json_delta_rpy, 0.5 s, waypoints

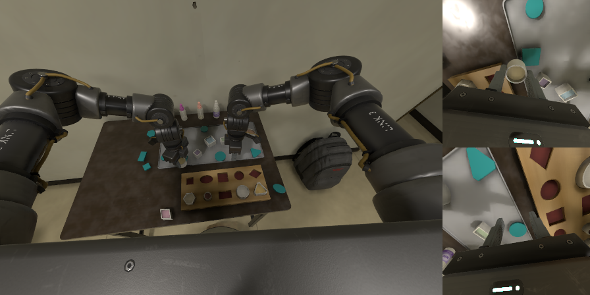R 501 -82 74, -1 0 -100, -99 14 0, 53. L 473 156 70, 0 0 -100, 91 -42 0, 41. Base. Camera 121 -4 687, 56 -3 -83, -5 -100 0

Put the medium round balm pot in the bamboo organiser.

{"right": {"position": {"x": 103.1, "y": -70.7, "z": -7.4}, "rotation": {"roll": 0.1, "pitch": -0.5, "yaw": -13.3}}, "left": {"position": {"x": -42.7, "y": -185.3, "z": -4.5}, "rotation": {"roll": 0.0, "pitch": 0.1, "yaw": 0.5}, "grip": 0.28}}
